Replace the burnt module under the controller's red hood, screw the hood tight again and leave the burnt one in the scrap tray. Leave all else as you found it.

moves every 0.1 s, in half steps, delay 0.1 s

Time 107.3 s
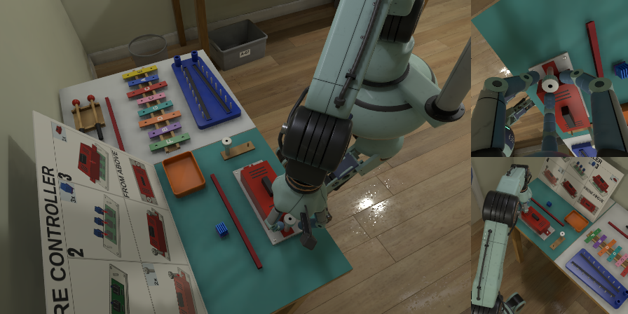C554 R526639313500600500424500565034t500475646i522513646m479513646e559532380

R501500498500608500500
R501500498500606500500
R500500500500604500500
R499500502500598500500
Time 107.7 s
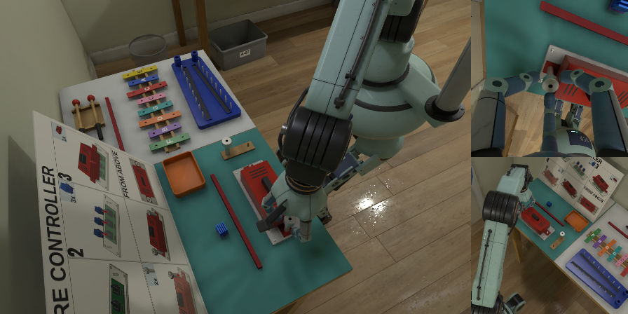C554 R526639313500600500485500599034t500475646i522513646m479513646e559532380

R500500500500560500500
R500500500500522500500
hold
hold
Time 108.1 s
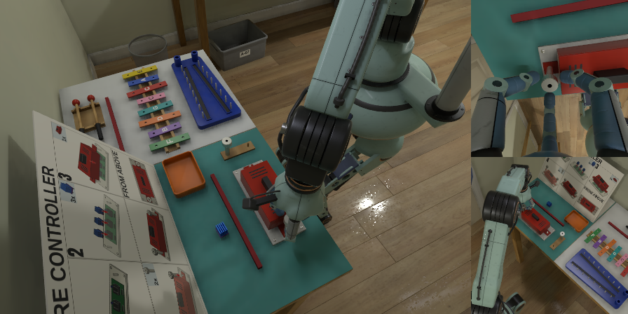C554 R526639313500600500523500597034t500475646i522513646m479513646e559532380

Rt500504500i496498500m504498500
hold
Rt500504500i496498500m504498500
Rt500504500i496498500m504497500
Rt500504500i496498500m504497500
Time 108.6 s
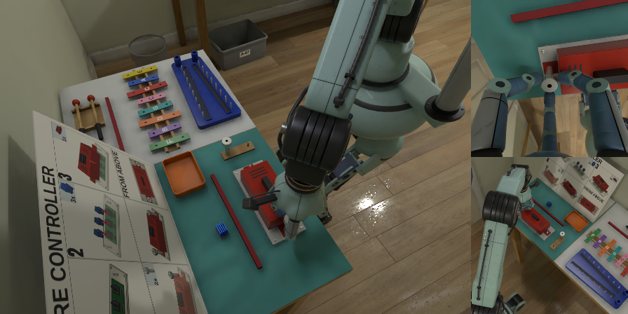C554 R526639313500600500522500597025t500480646i518511646m482511646e559532380

Rt500502500i496497500m504497500
Rt500499500i501500500m504497500
Rt500504498i494496497m506497497
Rt500510495i488493493m511494493
Rt500510496
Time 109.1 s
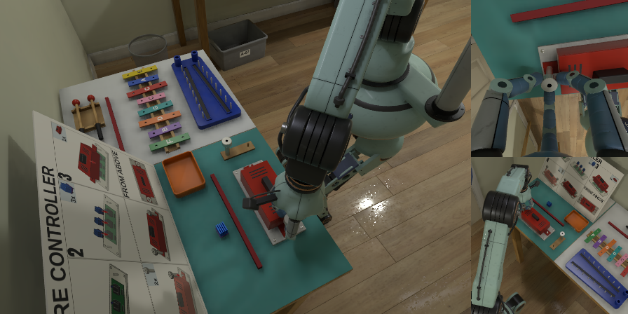C554 R526639313500600500522500598020t500481646i517509646m486508646e559532380

hold
Rm510494495
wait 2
R500500500500488500500
R500500500500474500500
R500500500500462500500
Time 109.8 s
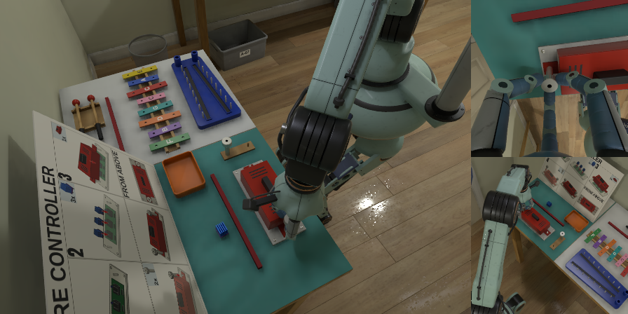C554 R526639313500600500516500599019t500482646i516510646m485508646e559532380

R500500500500450500500
R500500500500434500500
R500500500500422500500
R500498500500412500500t500509496i489491494m512494494
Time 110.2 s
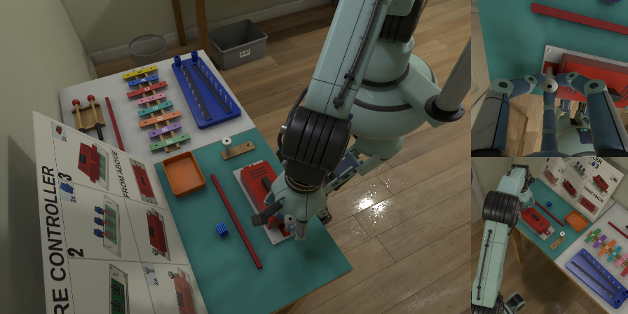C554 R526639313500600500473500596019t500482646i515510646m485508646e559532380

R500498500500404500500t500510496i488490493m513493493
R500498500500402500500t500511495i486489492m515492492
R501498498500402500500t500512495i485489492m516492491
R501498498500402500500
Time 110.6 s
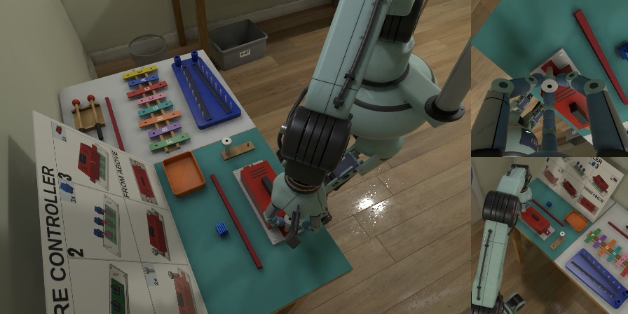C554 R526639313500600500422500562019t500482646i515510646m485508646e559532380

R500500500500402500500
R501500498500402500500
R501498498500400500500
R501498498500400500500
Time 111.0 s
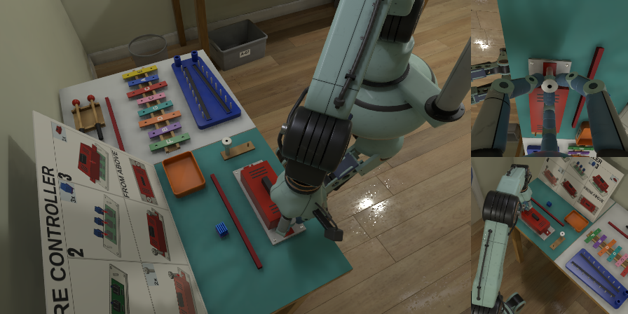C554 R526639313500600500400500493019t500483646i515510646m485508646e559532380

R501500498500402500500
R503500499500404500500
R503500499500402500500
R503500499501400498500i487488492m517493491
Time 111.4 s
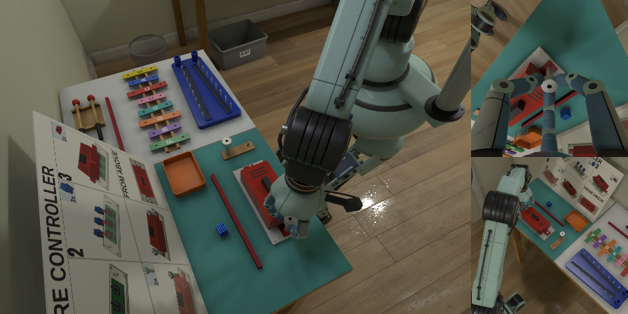C554 R526639313500600500432500427019t500482646i515510646m485508646e559532380

R502498501501402498500
R502498501500402500500
R502500501500402500500
R502500501500402500500
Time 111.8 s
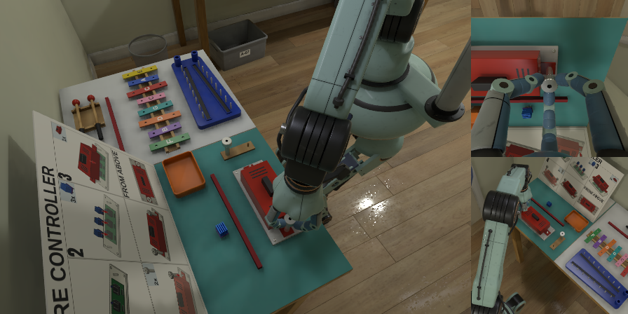C554 R526639313500600500510500400019t500482646i515509646m485508646e559532380

R502500501500402500500
R502500501500400500500
R502500501500400500500
R502500501500402500500
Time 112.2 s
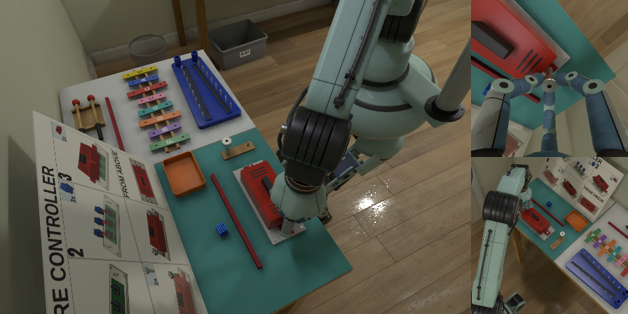C554 R526639313500600500569500427019t500482646i515509646m485508646e559532380

R502500501500402500500
R502500501500402500500
R502500501500402500500
R502500501500402500500
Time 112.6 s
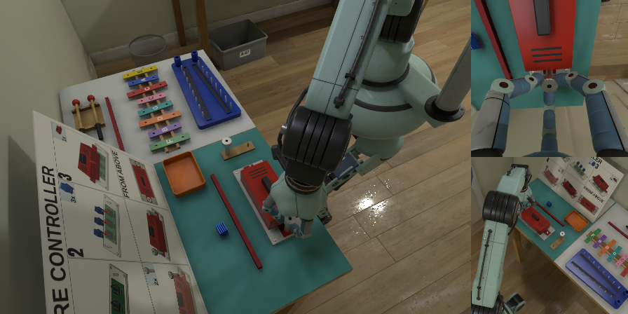C554 R526639313500600500600500502019t500482646i515509646m485508646e559532380

R500500500500402500500
R500500500500402500500
R500500500500408500500
R500500500500444500500
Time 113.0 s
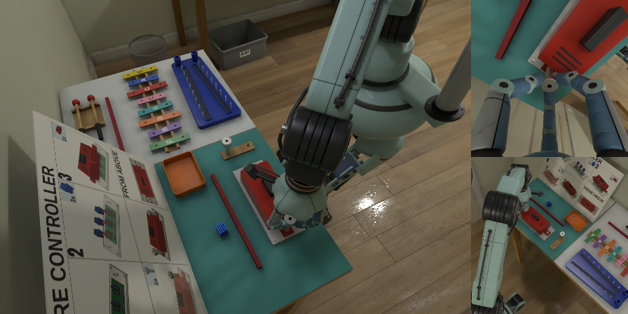C554 R526639313500600500578500563019t500482646i516509646m486508646e559532380

hold
R500500500500496500500
hold
hold
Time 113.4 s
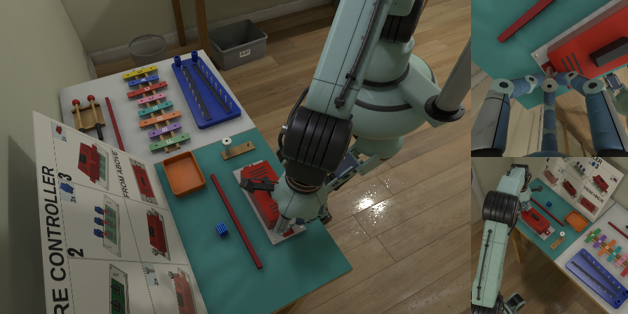C554 R526639313500600500559500581019t500482646i516509646m486508646e559532380

Rt500509496i489492494m512494494
Rt500503498i496497498m504498498
Rt500499500i501500500m499501500
Rt500497500i503501500m497502500
Rt500495500i504502500m496503500
Rt500494500i505503500m494504500
Rt500496500m495503500
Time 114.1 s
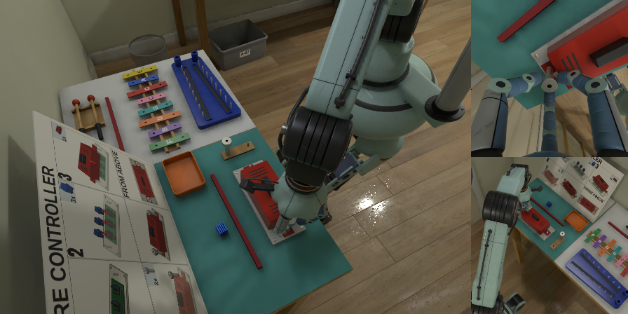C554 R526639313500600500559500580027t500478646i519511647m482510646e559532380

hold
hold
hold
R500498500500502500500
R500498500500512500500
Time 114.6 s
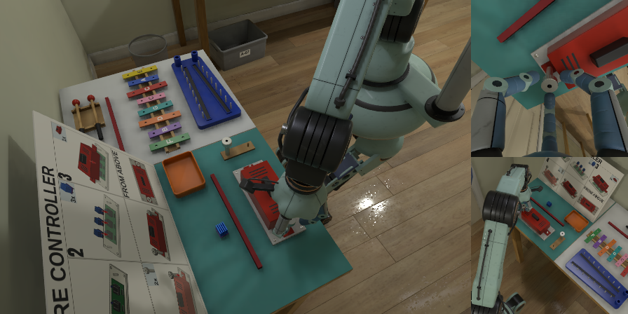C554 R526639313500600500560500580034t500475646i522513647m478513646e559532380

R500500500500524500500
R499500502500538500500
R499500502500552500500
R500500500500566500500
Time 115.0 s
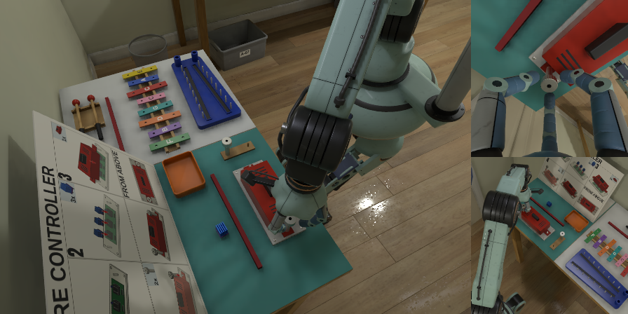C554 R526639313500600500580500560034t500475646i522513647m478513646e559532380

R500502500500578500500
R500500500500592500500
R500500500500602500500
R501500498500604500500
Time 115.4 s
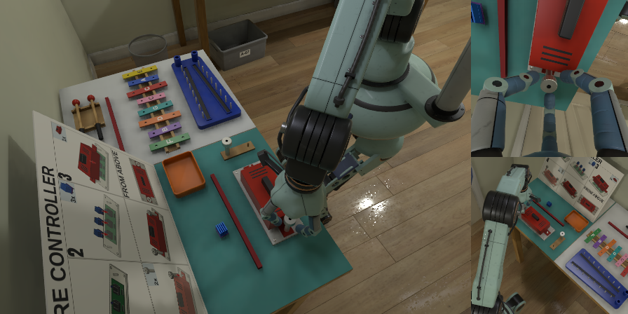C554 R526639313500600500600500507034t500475646i522513647m478513646e559532380

R501500498500606500500
R500500500500606500500
R500500500500606500500
R500502500500606500500
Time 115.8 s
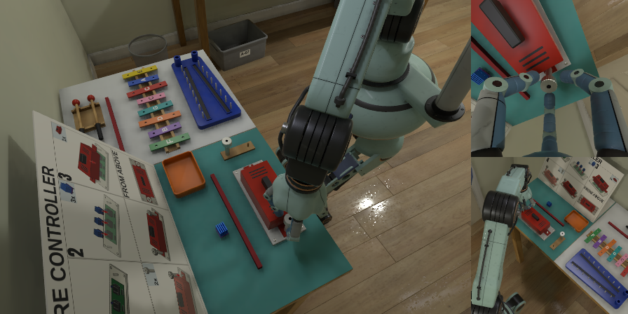C554 R526639313500600500567500426034t500475646i522513647m478513646e559532380

R500502500500606500500
R500500500500606500500
R500500500500606500500
R500500500500606500500
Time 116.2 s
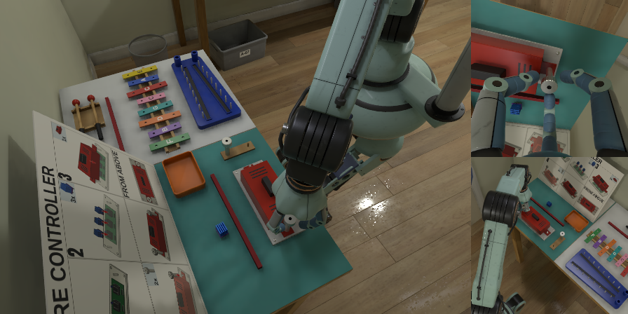C554 R526639313500600500493500400034t500475646i522513647m478513646e559532380

R500500500500606500500
R500498500500606500500
R500498500498606499500
R500500500498606499500
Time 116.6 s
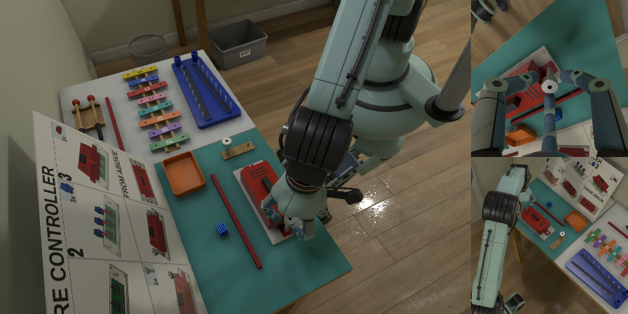C554 R526639313500600500423500436034t500475646i522513647m478513646e559532380

R500500500500606500500
R500500500500606500500
R500500500500606500500
R500500500500606500500
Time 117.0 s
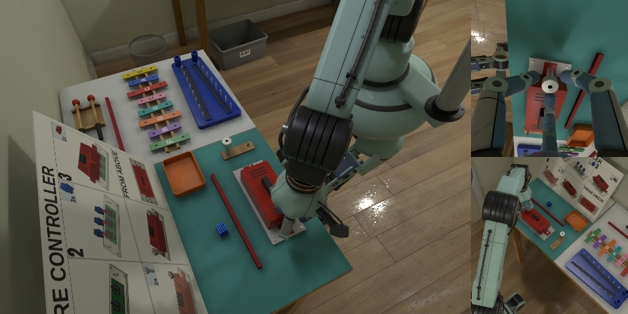C554 R526639313500600500401500511034t500475646i522513647m478513646e559532380

R500500500500606500500
R500500500500606500500
R498500499500606500500
R498500499500606500500
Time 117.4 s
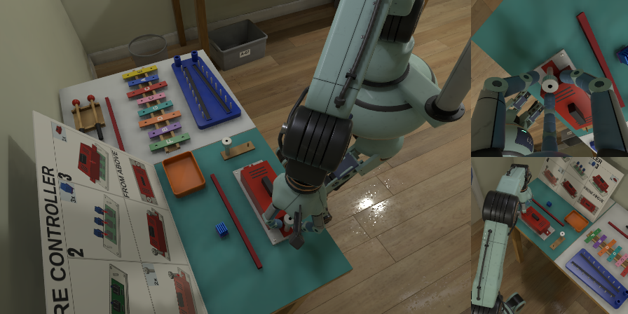C554 R526639313500600500439500580034t500475646i522513647m478513646e559532380

R500500500500604500500
R502500501500604500500
R500500500500598500500
R500500500500562500500
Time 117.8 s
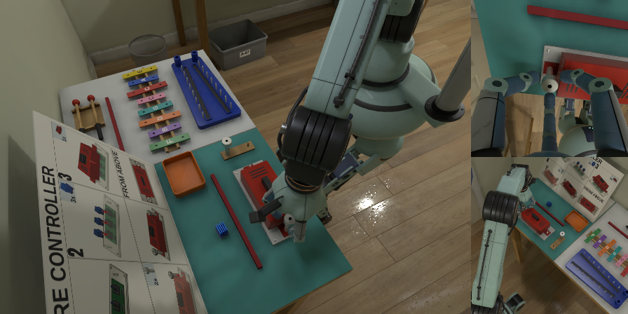C554 R526639313500600500512500599034t500475646i522513647m478513646e559532380

R500500500500522500500
hold
hold
R500500500500500500500t500504500i495497499m503498500
hold
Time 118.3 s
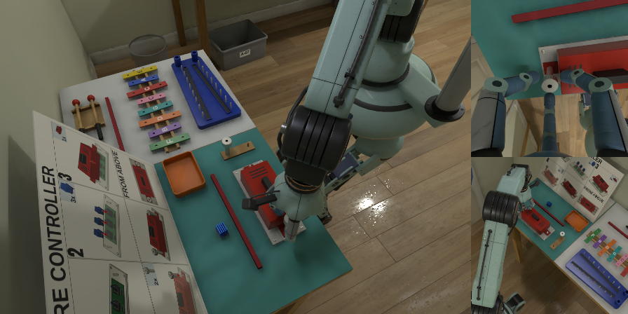C554 R526639313500600500522500598034t500475646i522513647m478513646e559532380

Rt500504500i495497500m503498500
Rt500504500i496498500m504498500
Rt500504500i496498500m504498500
Rt500504500i499500500m504498500
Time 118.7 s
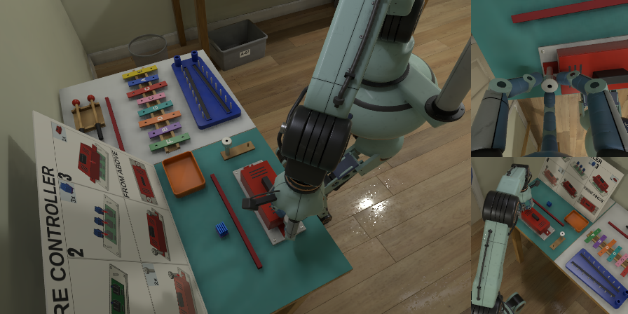C554 R526639313500600500522500598024t500480646i517510647m482511646e559532380

Rt500499500m504498500
Rt500502499i496498498m502498499
Rt500507497i490494495m508495496
Rt500510496i487492494m510494494
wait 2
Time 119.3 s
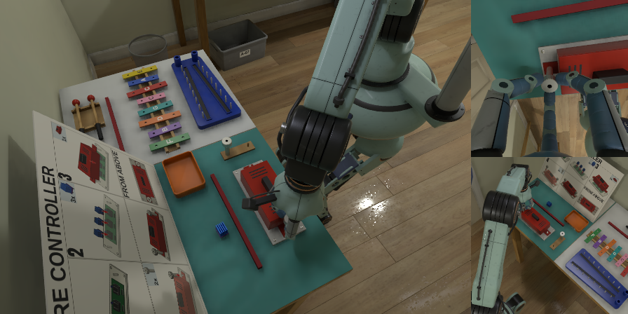C554 R526639313500600500522500598020t500482646i516509646m485509646e559532380

R500500500500488500500
R501500498500476500500
R501500498500462500500
R500498500500448500500
